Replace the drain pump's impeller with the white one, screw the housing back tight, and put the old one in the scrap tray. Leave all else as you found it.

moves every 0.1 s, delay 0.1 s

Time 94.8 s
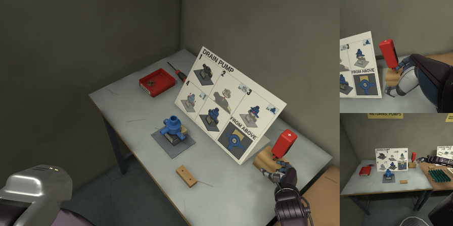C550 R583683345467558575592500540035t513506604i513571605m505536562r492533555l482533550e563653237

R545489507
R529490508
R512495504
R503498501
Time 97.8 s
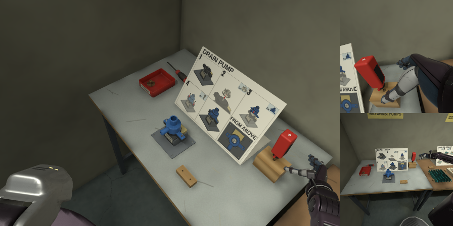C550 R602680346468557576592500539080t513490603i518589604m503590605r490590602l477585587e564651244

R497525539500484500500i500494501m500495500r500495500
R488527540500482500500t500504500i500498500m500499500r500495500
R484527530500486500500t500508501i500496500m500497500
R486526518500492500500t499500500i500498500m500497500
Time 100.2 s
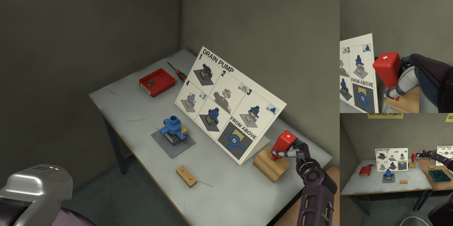C550 R595683364449557564579501561070t513498605i518580605m504581605r490581602l477582589e562657266

hold
hold
R498499498501499499500
R497498497
R497498497
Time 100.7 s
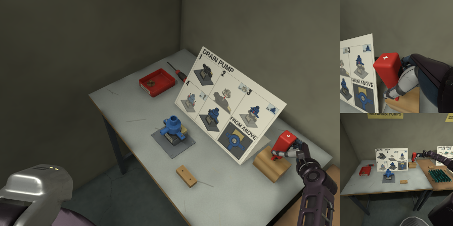C550 R595683364449557564579500562070t513498605i518580605m504581605r490581602l477582589e562657265

hold
hold
hold
Rt502513500i500488500m500488500r500487500l500502499
Rt503526500i500481500m500484500r500484500
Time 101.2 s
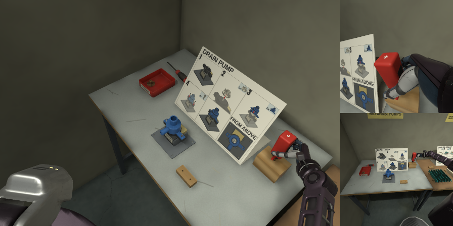C550 R594682364449557564578500562070t513498605i518580605m504581605r490581602l477582589e562657264

Rm500485500l500502499
Rm500491500
Rt502515498i499491499m500493500r500497500
Rt502521496i499490499m500490499r500495500
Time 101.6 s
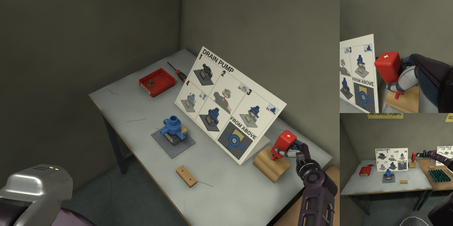C550 R594682364449557564578500562038t515515606i518566606m504566606r490567602l477584588e562657264

Rr500494499
Ri500491499r500494499
Rr500494499
hold
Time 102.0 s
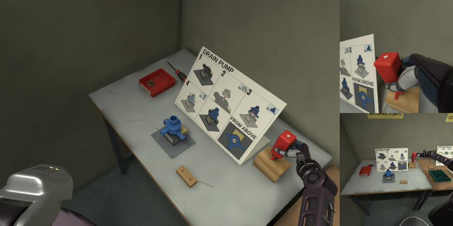C550 R594682364449557565578499562037t516515606i517565606m503565606r489565602l477584588e562657264

hold
R498492499
R498483499
R498468499
R497458499
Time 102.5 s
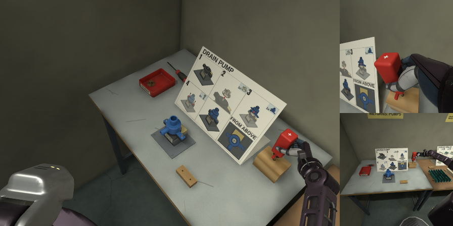C550 R595679364449557564578500562037t515515606i518565606m503565606r489565602l477584588e562656264

R498452499
R498455500
R499471500
R499487500
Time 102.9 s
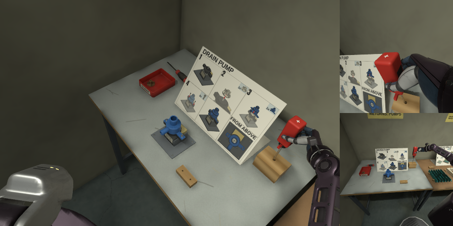C550 R594662364449557564578500562037t517515606i517565606m503564606r489564602l477584588e564648263

hold
hold
hold
R476495505
R456492510501499499500e503493490
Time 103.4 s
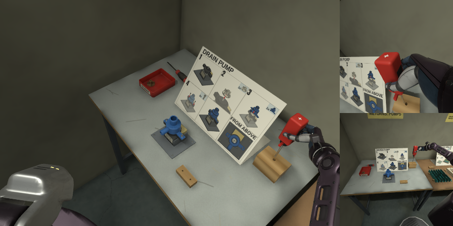C550 R595660364449557564578500562036t517515606i517565606m503564606r489563602l477584588e564647264

R444491513
R445492512
R444493512500498500500
R443493513
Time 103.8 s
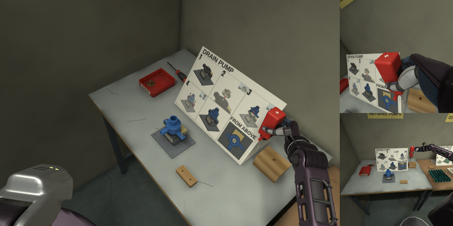C550 R576658369449557564578498563036t517515606i517565606m503564606r489563602l477584588e564644261

R444492513500498500500
R445490514501498500500
R447490513e496497520
R447492513501498500500
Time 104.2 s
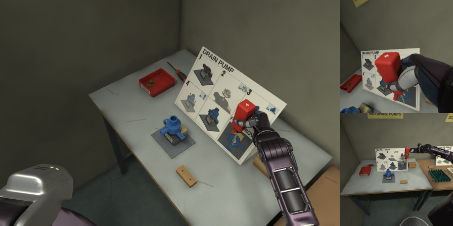C550 R554655375448557563576498565036t517515606i517565606m503564606r489563602l477584588e564644265

R446492514
R446492515
R446492515500499500500
R446492514501498499500e486499533
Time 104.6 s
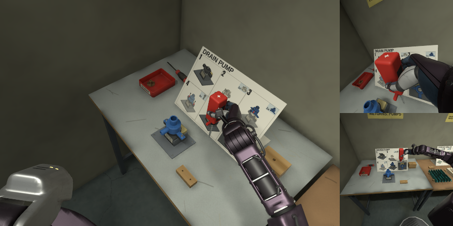C550 R533652381447557563575497566036t517515606i517565606m503564606r489563602l477584588e561644276

R448494513e485498532
R455500510e485501528
R470513506500499500500e489508518
R486522503e495513506
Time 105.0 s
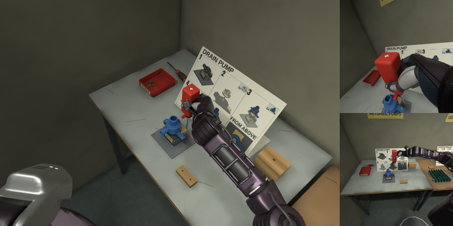C550 R513651387446557563574496567036t517515606i517565606m503564606r489563602l477584588e555644289

R497519500
R499509499
R499503498
hold
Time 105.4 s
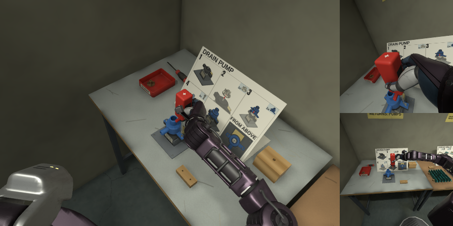C550 R510658388446557562574497567036t517515606i517565606m503564606r489563602l477584588e554648290

hold
R499499500
hold
hold
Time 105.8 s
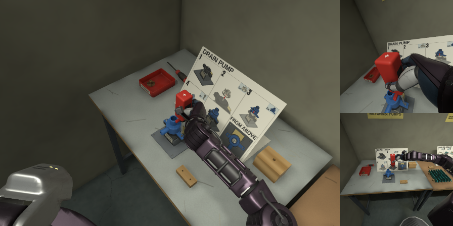C550 R510659388446557562574496568036t517515606i517565606m503564606r489563602l477584588e554649290

hold
R500501500500501499500
R501503501
R501504501500500499500
R500504500
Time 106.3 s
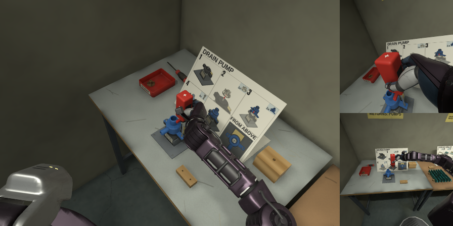C550 R510660388447557562574496567036t517515606i517565606m503564606r489563602l477584588e554649290

R499503499
R499502499
R499501499
hold
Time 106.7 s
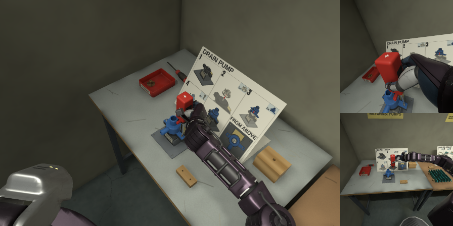C550 R511661388447557562574496567036t517515606i517565606m503564606r489563602l477584588e554650290

hold
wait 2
R498503499
R498507499
R499508499
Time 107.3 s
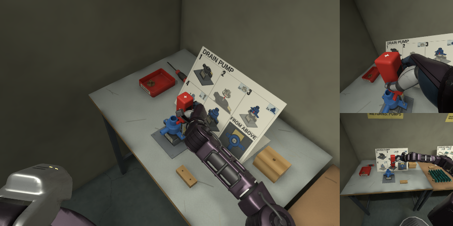C550 R511662388447557563574495567036t518515606i518565606m503564606r489563602l477584588e554651290

R499509500
R499509501
R498509501
hold
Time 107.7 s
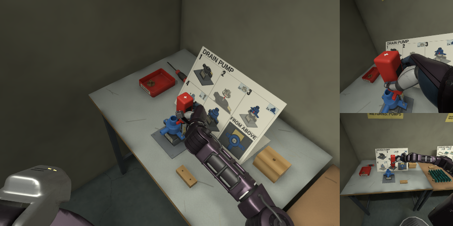C550 R511662388447556563574494567036t520516606i518565606m504564606r489563602l477584588e554652289

hold
hold
hold
hold
